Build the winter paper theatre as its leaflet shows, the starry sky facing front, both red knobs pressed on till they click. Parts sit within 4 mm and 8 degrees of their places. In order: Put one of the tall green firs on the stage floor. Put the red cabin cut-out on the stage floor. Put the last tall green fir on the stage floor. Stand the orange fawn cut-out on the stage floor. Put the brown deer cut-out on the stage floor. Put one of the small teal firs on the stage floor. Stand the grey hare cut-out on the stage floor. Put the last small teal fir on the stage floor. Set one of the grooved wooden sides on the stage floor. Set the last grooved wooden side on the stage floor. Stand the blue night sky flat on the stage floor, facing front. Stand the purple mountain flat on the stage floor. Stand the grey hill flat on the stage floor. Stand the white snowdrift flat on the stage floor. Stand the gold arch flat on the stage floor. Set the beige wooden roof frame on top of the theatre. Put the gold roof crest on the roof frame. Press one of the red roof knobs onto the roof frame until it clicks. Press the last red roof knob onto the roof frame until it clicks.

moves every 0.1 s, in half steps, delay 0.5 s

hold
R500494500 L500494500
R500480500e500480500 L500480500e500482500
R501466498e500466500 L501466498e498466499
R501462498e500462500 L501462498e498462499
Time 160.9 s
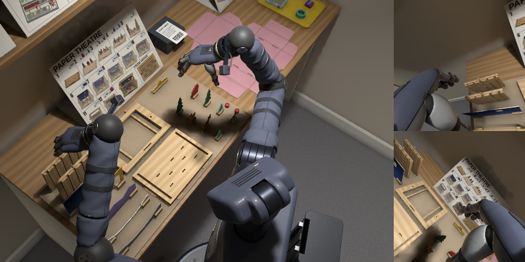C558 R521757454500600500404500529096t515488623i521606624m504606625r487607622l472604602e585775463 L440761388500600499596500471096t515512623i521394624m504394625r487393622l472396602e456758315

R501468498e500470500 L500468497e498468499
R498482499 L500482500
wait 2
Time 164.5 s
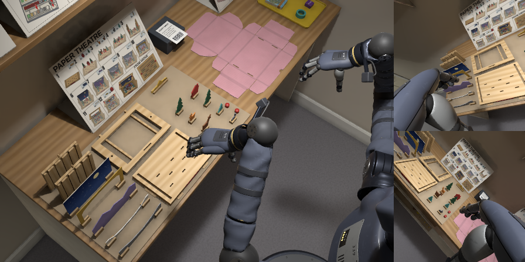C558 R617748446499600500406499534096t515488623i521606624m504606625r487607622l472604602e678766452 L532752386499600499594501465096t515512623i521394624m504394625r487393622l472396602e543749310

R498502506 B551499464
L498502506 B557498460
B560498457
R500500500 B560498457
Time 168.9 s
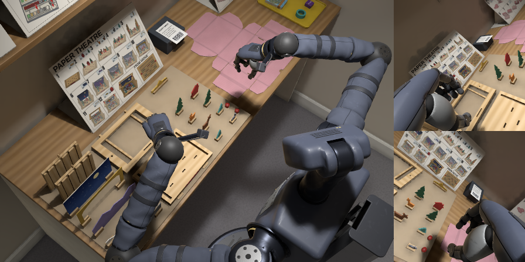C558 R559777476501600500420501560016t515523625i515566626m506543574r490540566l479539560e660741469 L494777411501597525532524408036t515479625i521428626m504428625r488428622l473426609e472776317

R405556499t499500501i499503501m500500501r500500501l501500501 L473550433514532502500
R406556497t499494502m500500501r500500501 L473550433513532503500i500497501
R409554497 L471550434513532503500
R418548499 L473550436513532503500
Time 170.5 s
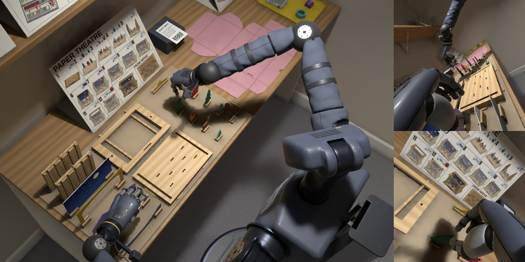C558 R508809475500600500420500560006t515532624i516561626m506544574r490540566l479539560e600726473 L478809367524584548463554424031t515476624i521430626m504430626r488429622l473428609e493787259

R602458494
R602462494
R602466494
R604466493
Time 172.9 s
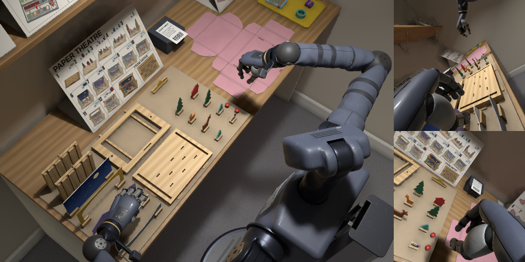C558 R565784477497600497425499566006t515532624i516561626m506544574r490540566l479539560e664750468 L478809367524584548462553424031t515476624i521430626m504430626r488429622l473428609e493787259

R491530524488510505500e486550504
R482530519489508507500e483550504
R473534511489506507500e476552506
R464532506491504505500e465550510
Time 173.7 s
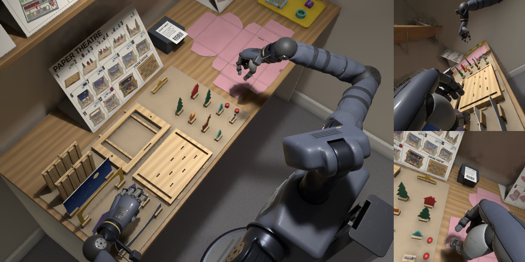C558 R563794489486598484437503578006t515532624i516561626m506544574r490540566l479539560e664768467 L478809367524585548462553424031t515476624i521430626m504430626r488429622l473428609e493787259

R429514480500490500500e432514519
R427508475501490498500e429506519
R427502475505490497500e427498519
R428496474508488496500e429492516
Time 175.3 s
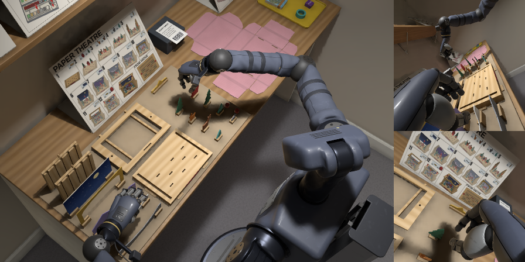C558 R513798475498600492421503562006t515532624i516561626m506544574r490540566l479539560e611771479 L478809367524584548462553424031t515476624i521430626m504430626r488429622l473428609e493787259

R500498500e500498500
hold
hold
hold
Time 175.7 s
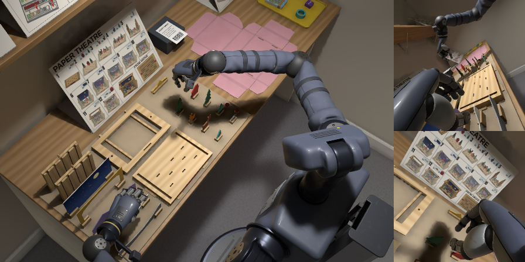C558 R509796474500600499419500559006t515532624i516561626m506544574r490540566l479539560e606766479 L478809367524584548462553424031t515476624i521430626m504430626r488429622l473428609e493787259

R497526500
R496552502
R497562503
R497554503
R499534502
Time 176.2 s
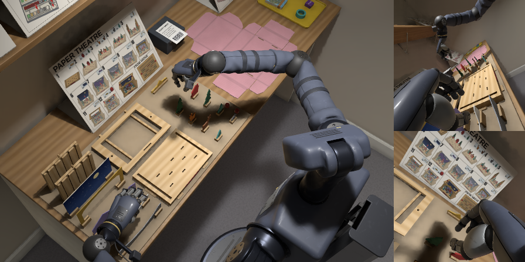C558 R509795474500600500420500559006t515532624i516561626m506544574r490540566l479539560e605765479 L478809367524585548462553424031t515476624i521430626m504430626r488429622l473428609e493787259

hold
hold
hold
hold
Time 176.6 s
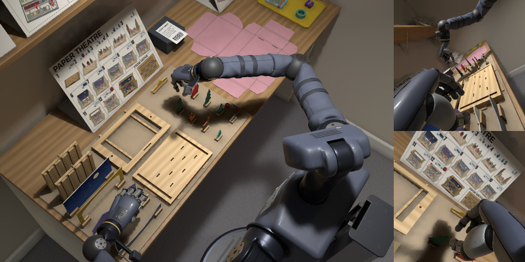C558 R508804474500600500420500559006t515532624i516561626m506544574r490540566l479539560e606770478 L478809367524584548462553424031t515476624i521430626m504430626r488429622l473428609e493787259

R500516500
R500534500
R502542501
R502538501
R500522500
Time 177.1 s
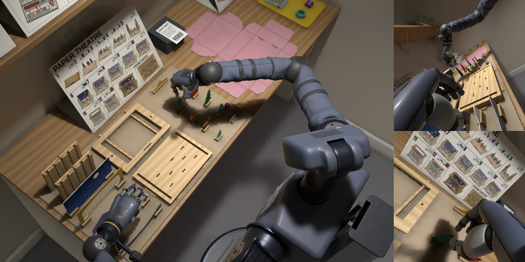C558 R508809474500600500420500559006t515532624i516561626m506544574r490540566l479539560e606772478 L478809367524584548462553424031t515476624i521430626m504430626r488429622l473428609e493787259

hold
R500500500
Rt500504500i500496500
Rt500505500i500495500
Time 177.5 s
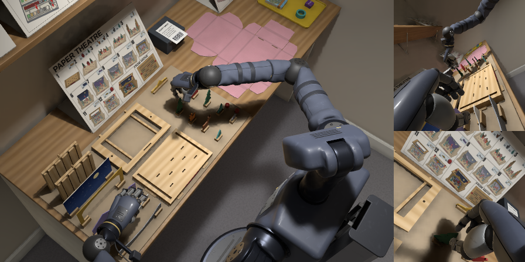C558 R508815474500600500420500559006t515532624i516561626m506544574r490540566l479539560e607774478 L478809367524584548462553424031t515476624i521430626m504430626r488429622l473428609e493787259

Rt500505500i501494500
Rt500504500i501494500
Rt500504500i501494500
Rt500504500
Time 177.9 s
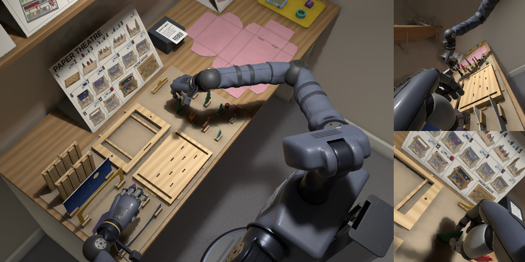C558 R508818474500600500420500559006t515532624i516561626m506544574r490540566l479539560e607776477 L478809367524584548462553424031t515476624i521430626m504430626r488429622l473428609e493787259

Rt500504499i500495498l500500499
Rt501508497i501493497m500500497r500500497l500500497
hold
R500494500i501496498m500500497r500500497l501500497
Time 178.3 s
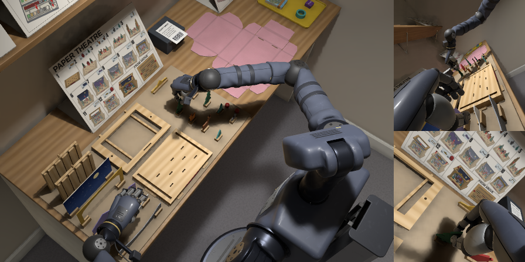C558 R508818474500600500420500559000t515537625i516555626m506544574r490540566l479539560e607776477 L478809367524585548462553424031t515476624i521430626m504430626r488429622l473428609e493787259

R500486500m500500497r500500497l501501498
R500480500
R501482496m500500497r500500497l500500498
R503478484506502502500e500488503
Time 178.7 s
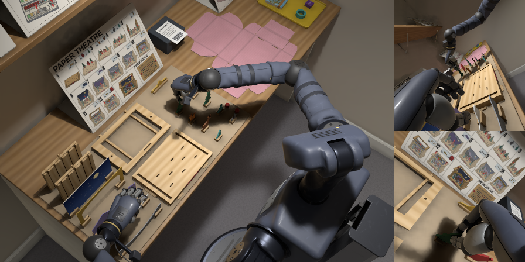C558 R508818474500600500420500559000t515536625i517551625m506544572r490540564l479539558e607776477 L478809367524584548462553424031t515476624i521430626m504430626r488429622l473428609e493787259

R505472465512502507500m500500497r500501498l500500498e500488503
R507472438518504510500
R510478412521506512500
R511484402523506514500i500497498m500501498r500501499l500501499
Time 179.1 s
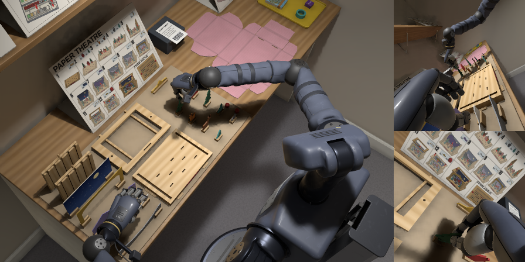C558 R508815474500600500420500559000t515536625i517550625m506544569r490540561l479540555e607775477 L478809367524584548462553424031t515476624i521430626m504430626r488429622l473428609e493787259

R511490400524506512500
R511494400524506512500
R511498400522506511500t502509497r499501499e420520468
R511504405521506512500e419516463
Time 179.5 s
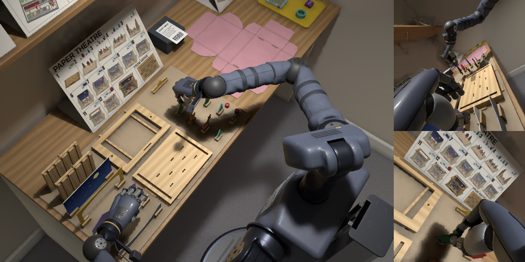C558 R509809465494599511421489561000t515536625i517550625m506544566r490541559l479540553e606773478 L478809367524585548462553424031t515476624i521430626m504430626r488429622l473428609e493787259

R509508411521504512500e411496457
R506520427516504508500e407442464
R504534451513504506500e411396470
R503528481510504503500e440414476
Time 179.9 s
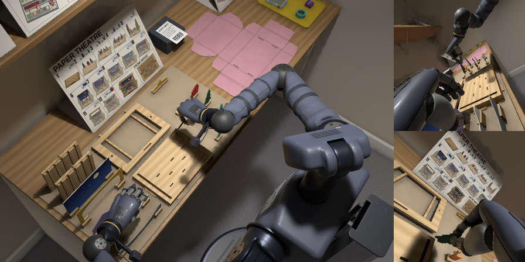C558 R512807443485595528426470561000t515536625i517550625m506545564r490542558l478541552e595777474 L478809367524585548462553424031t515476624i521430626m504430626r488429622l473428609e493787259

R503512497e478466489
Re497496497
hold
hold
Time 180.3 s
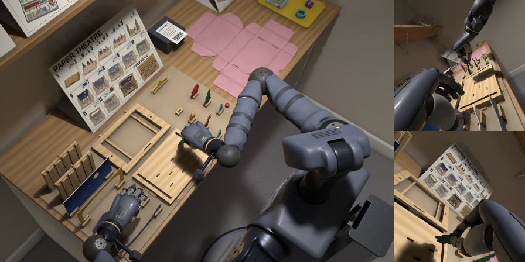C558 R513810426477588542432455558000t515536625i517550625m506545564r490542557l478541552e576774466 L478809367524585548462553424031t515476624i521430626m504430626r488429622l473428609e493787259

R500502500497502497500
R503506500493506496500
R506508499493506496500e500502500
R507506498i500498499e496490499
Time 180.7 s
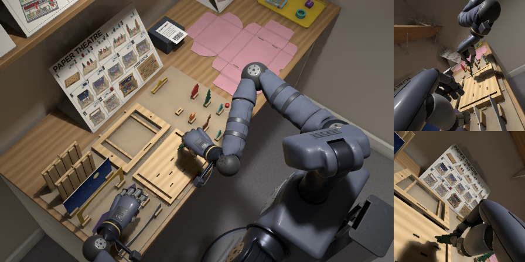C558 R514812425477586545433453557000t515536625i517550625m506545564r490542557l478541552e568763462 L478809367524585548462553424031t515476624i521430626m504430626r488429622l473428609e493787259

R505502497498500499500e497490500
R503500497497500497500
R496498499494500492500
R487498503489500485500e505482507
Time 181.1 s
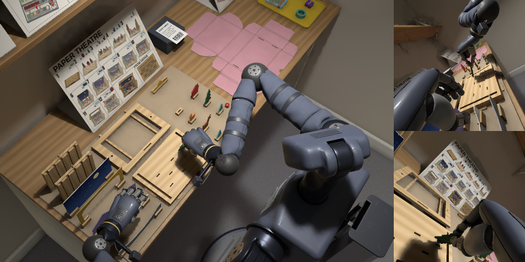C558 R514813425480588542434456561000t515536625i517550625m506545564r490542557l478541552e569764462 L478809367524584548462554424031t515476624i521430626m504430626r488429622l473428609e493787259

R485496511482498485500e517462517
R489496519473496488500e538468529
R496498523472496493500e550488534
R499500523474496497500e551496532
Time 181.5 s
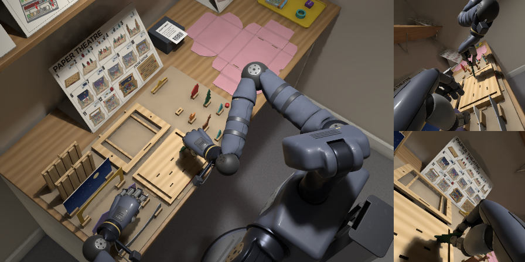C558 R515814424482590540433459562000t515536625i517551625m506545564r490542557l478541552e568763462 L478809367524584548462554424031t515476624i521430626m504430626r488429622l473428609e493787259

R501502521477496499500
R501502521480496499500
R501504514486498498500
R501504506
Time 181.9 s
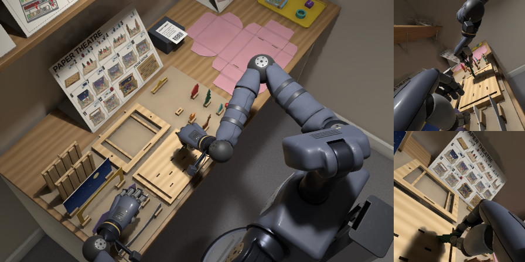C558 R513813426491596526429476566000t515536624i517551625m506545564r490542557l478541552e572757466 L478809367524584548463554424031t515476624i521430626m504430626r488429622l473428609e493787259

hold
R500504500
hold
R500500500
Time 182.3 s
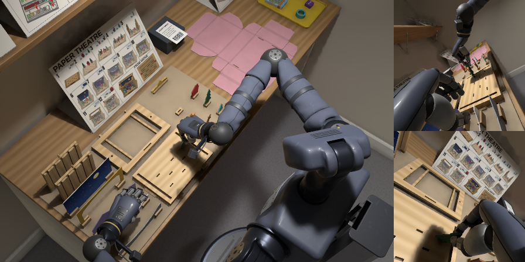C558 R513813430492599510427487567000t515536624i517551625m506545564r490542557l478541552e583757472 L478809367524584548462554424031t515476624i521430626m504430626r488429622l473428609e493787259

R500494500
R502492494509500502500
R504496485520502507500
R504502480528504510500
R503504481529506509500
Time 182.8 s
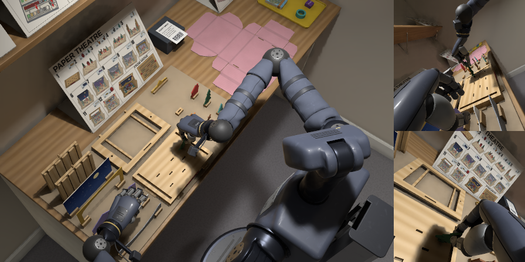C558 R513813430492599508427488567000t515536624i517551625m506545564r490542557l478541552e585757473 L478809367524584548462554424031t515476624i521430626m504430626r488429622l473428609e493787259

R503504481529504509500
R503502481529504509500
R503502487520504507500
hold
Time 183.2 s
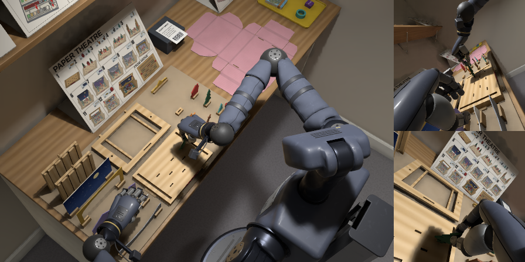C558 R513812429490598515427482566000t515536624i517551625m506545564r490542557l478541552e582756471 L478809367524585548462553424031t515476624i521430626m504430626r488429622l473428609e493787259

hold
R502500501
hold
R503504497503500503500e494498495
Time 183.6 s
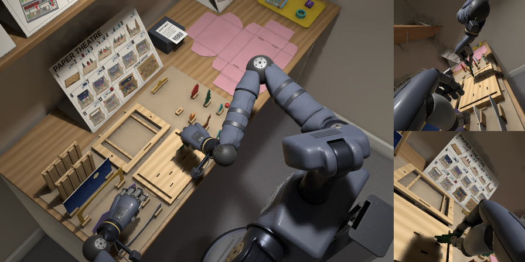C558 R513812426484592537432463563000t515536624i517551625m506545564r490542557l478541552e570758464 L478809367524585548462553424031t515476624i521430626m504430626r488429622l473428609e493787259

R507510495507500504500e488502490
R508510494e488500490
R508506494502500501500e491494492
R505502497e492488494
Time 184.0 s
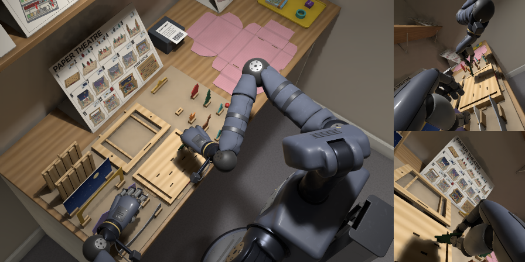C558 R513812426483590540433459562000t515536624i517551625m506545564r490542557l478541552e568759463 L478809367524585548462553424031t515476624i521430626m504430626r488429622l473428609e493787259

R504502498497502497500e494484495
R496500499494502492500e497474497 Le500500500
R486496501489500485500e502460501
R485496511482498485500e520468514
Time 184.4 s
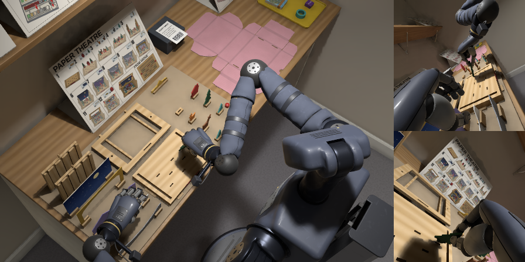C558 R514814425481588543433456561000t515536624i517551625m506545564r490542557l478541552e566759461 L478809367524584548462554424031t515476624i521430626m504430626r488429622l473428609e493787259

R489496519473496488500e546480536
R496496523472494493500
R499496523474496497500
R501498521477496499500e554512535
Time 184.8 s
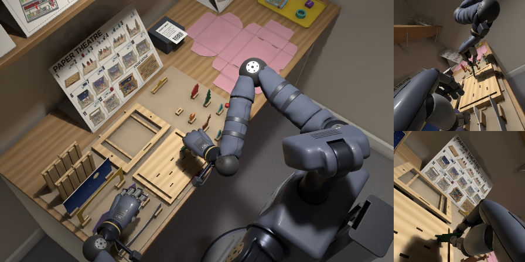C558 R515814424484590541433459562000t515536624i517551625m506545564r490542557l478541552e565755460 L478809367524584548462553424031t515476624i521430626m504430626r488429622l473428609e493787259

R500500518480496499500e549518528
R501500514486498498500e534510518
Re513504506
R499500502499500502500
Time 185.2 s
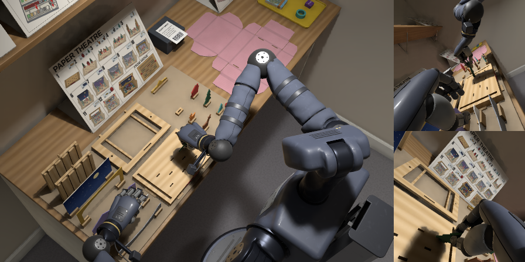C558 R513814427492596525428477566000t515536624i517551625m506545564r490542557l478541552e573750466 L478809367524584548463554424031t515476624i521430626m504430626r488429622l473428609e493787259

hold
hold
R499502502498500499500
R498504506496500499500
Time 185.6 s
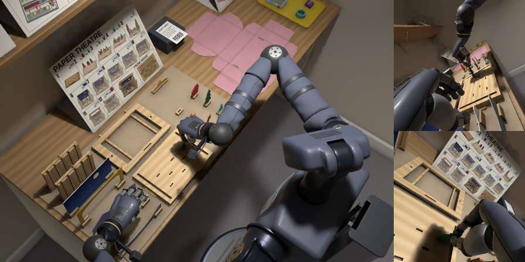C558 R513814430493599510426487567000t515536624i517551625m506545564r490542557l478541552e583752472 L478809367524584548463553424031t515476624i521430626m504430626r488429622l473428609e493787259

R495506509496500499500
R495508509494500498500
R494508508494500498500
R494506508496500499500
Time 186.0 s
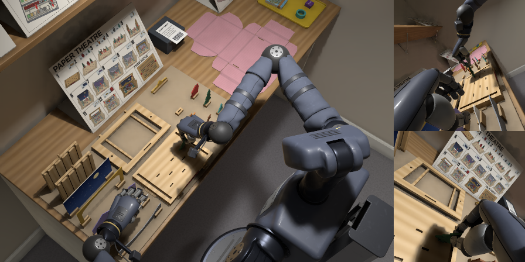C558 R513814430492599510427487567000t515536624i517551625m506545564r490542557l478541552e583752472 L478809367524584548462554424031t515476624i521430626m504430626r488429622l473428609e493787259

R495502506497500500500t500504499i500499500
Rt500499500i500501500
Rt500498500i500502500
Rt500497500i499503501
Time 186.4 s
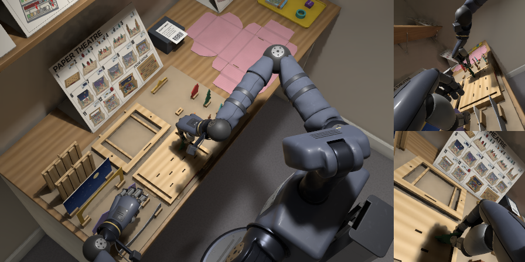C558 R512815432493600506426491567000t515537624i517551625m506545564r490542557l478541552e585753473 L478809367524584548462553424031t515476624i521430626m504430626r488429622l473428609e493787259

Rt500497499i499505501
Rt500494500i498514501m500499503r500500502l500500502
Rt500496500i498511500m500499506r500500504l500500503
Rt501500500i499506499m500499507r500499504l500499503
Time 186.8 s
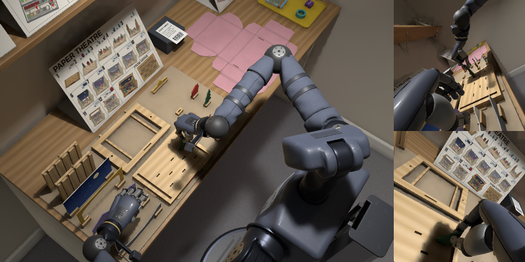C558 R511816433494600504426493567000t515536625i517552626m506545564r490542557l478541552e586754473 L478809367524584548462553424031t515476624i521430626m504430626r488429622l473428609e493787259

Rt500504500i500501499r500500503
Ri500499500m500499503r500500502l500500502
R503486500i500499500m500500502r500500502l501500502
R503468500m500500502r500500502
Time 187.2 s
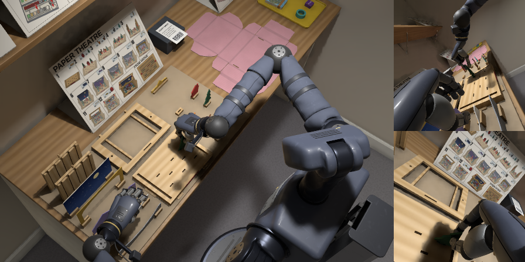C558 R511816433494600504426493567004t515531624i516556627m506545565r490542558l478541553e586754473 L478809367524584548462553424031t515476624i521430626m504430626r488429622l473428609e493787259

R506462518498498499500r500500502l500500502
R511468546t500499500i500501500m500500501l500500501e550472518
R517482577497496497500r500499501l500500501
R520498595498494496500
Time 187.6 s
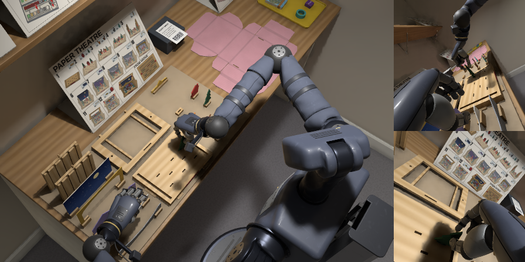C558 R511816433494600504426493567005t515532624i515561626m506543572r490542562l478540556e586754473 L478809367524584548462553424031t515476624i521430626m504430626r488429622l473428609e493787259

R521508603500496497500r500499501l501499501
R521512603500496497500e574508515
R521514603497496497500e568506509
R521516603498496499500e559502505
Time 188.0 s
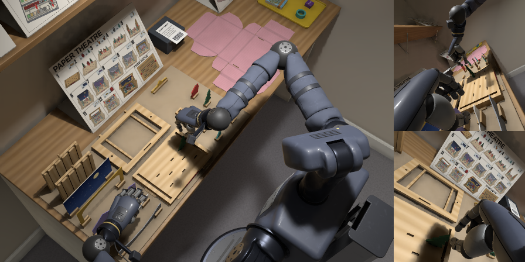C558 R512809437494600503426493567004t515533624i515561626m506543574r490542565l478540558e591749475 L478809367524584548463554424031t515476624i521430626m504430626r488429622l473428609e493787259

R521518603500496497500
R518514603500496497500
R517516595498496499500
R517516582498496499500
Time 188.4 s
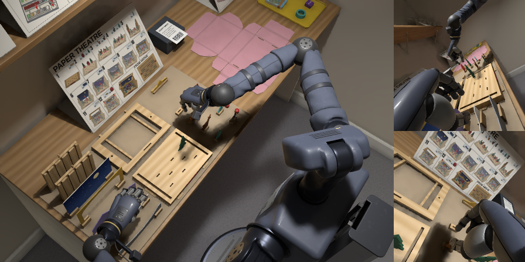C558 R516810459497600502423496564005t515532624i515562626m506543574r490540566l479539559e609750480 L478809367524584548462553424031t515476624i521430626m504430626r488429622l473428609e493787259

R512510554
R505502519500498500500
R500498503
hold
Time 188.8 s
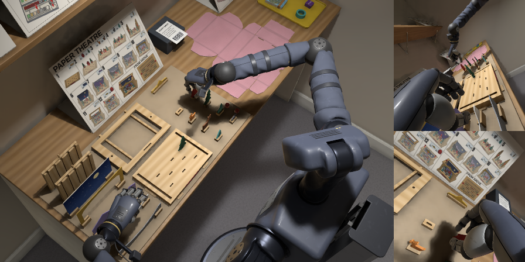C558 R521813482499600501421499561005t515532624i515562626m506543574r490540566l479539560e620751481 L478809367524584548462553424031t515476624i521430626m504430626r488429622l473428609e493787259

R500500500
R500512500
R498526499
R498534499501500498500
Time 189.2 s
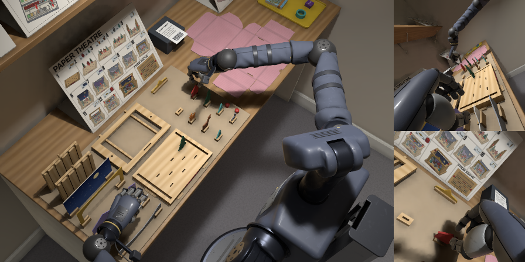C558 R523816495500600499419500559005t515532624i515562626m506543574r490540566l479539560e623753481 L478809367524585548462553424031t515476624i521430626m504430626r488429622l473428609e493787259

R500536500e492508501
R500524500e494504501
Re497502500
R501502498
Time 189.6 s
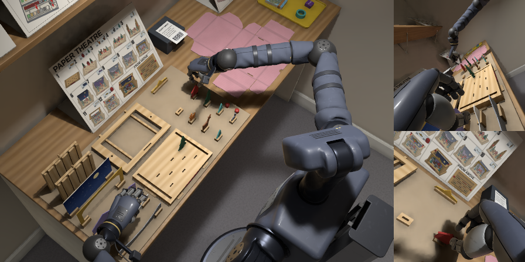C558 R523816495500600500419500559005t515532624i515562626m506543574r490540566l479539560e623753481 L478809367524585548462553424031t515476624i521430626m504430626r488429622l473428609e493787259

Rt500502500i500497500
Rt500505500i500494500
Rt500505500i501494500
Rt500505500i501493500
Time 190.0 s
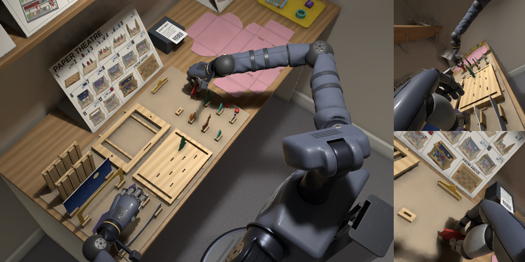C558 R523823495500600500419500559005t515532624i515562626m506543574r490540566l479539560e621755481 L478809367524584548462553424031t515476624i521430626m504430626r488429622l473428609e493787259

Rt500505500i501494499
Rt500505500
Rt501504498i501495498
Rt501507497i501491497m500500497r500500497l500500498
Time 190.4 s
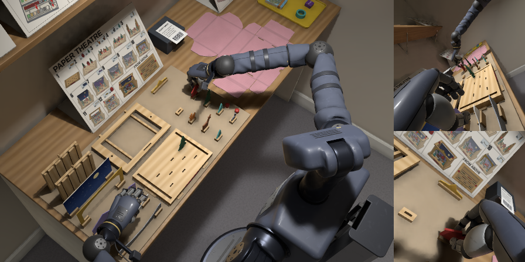C558 R523823494500600500419500559002t515534624i516559626m506543574r490540566l479539560e621755481 L478809367524584548462553424031t515476624i521430626m504430626r488429622l473428609e493787259

Rl501500497
R500494500m500500497r500500497
R500488500t500508498m500500497r500500497l501501497
R500482500m500500497
